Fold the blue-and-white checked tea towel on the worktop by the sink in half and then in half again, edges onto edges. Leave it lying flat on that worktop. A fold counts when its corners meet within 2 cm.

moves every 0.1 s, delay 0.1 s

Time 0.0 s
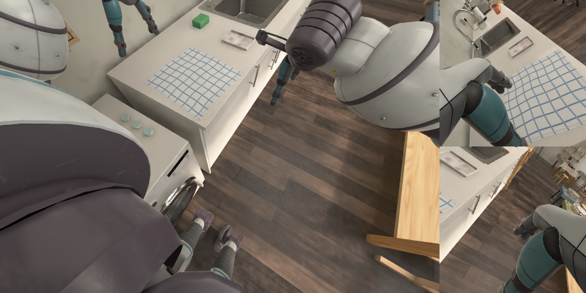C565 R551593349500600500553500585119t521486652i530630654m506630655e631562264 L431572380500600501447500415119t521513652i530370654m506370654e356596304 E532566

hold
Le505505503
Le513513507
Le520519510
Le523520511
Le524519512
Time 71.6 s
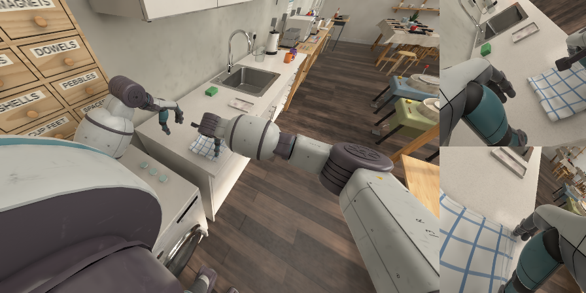C548 R505650385505600495560501580119t521488652i530627655m506628655e580580301 L441614386505600498459500409068t521486653i530398654m506398654e372626290 E533549

R500503500
hold
R500502500
R500502500
R500503500
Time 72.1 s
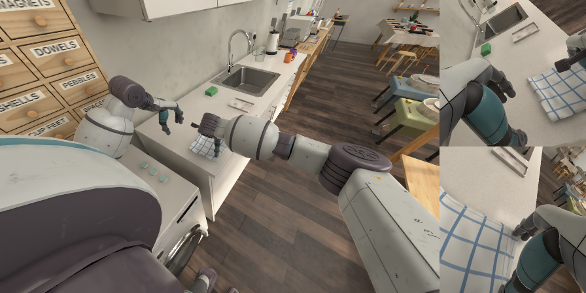C548 R504651385505600495560501580119t521488652i530627655m506628655e580580301 L441614386505600498459500409068t521486653i530398654m506398654e372626290 E533549

R500504500
R500500500i501502499
hold
hold
hold
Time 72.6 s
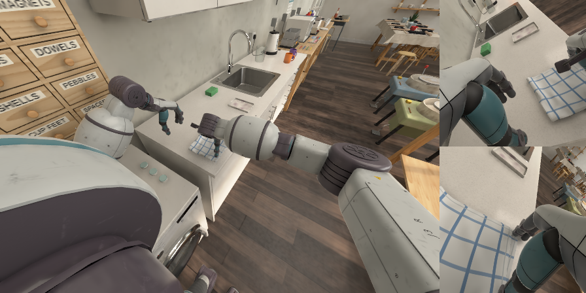C548 R504651385505600495560501580118t521488652i530625655m506628655e580580301 L441614386505600498459500409068t521486653i530398654m506398654e372626290 E533549

Ri500505499
Ri500506498
hold
Ri500501499
Ri500499501
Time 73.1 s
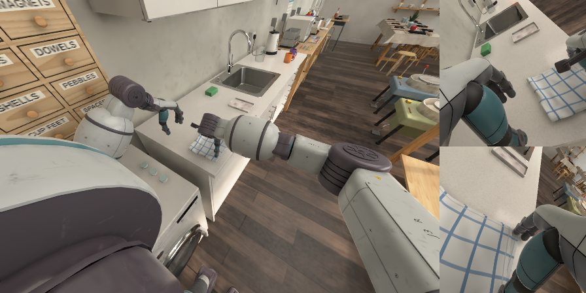C548 R504651385505600495560501580119t521488652i530630653m506628655e580580301 L441614386505600498459500409068t521486653i530398654m506398654e372626290 E533549

Ri500498501
R500501500501500500500t500502501i500497501m500498500
hold
R500501499t501503501m500500499
R499501498t500501501i500499501
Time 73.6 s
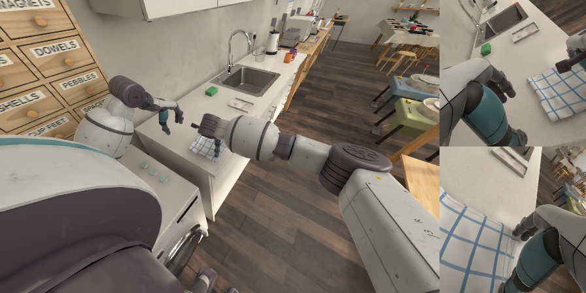C548 R504651385505600495560501580117t521489653i530626654m506627655e580580301 L441614386505600498459500409068t521486653i530398654m506398654e372626290 E533549

Rt500507502i500495501m500498500
R499501498t500514503i500489502m500494501
Rt500523504i500484503m500491501
R499502498t501532503i500480502m500489501
Rt502529501i500483501m500491500
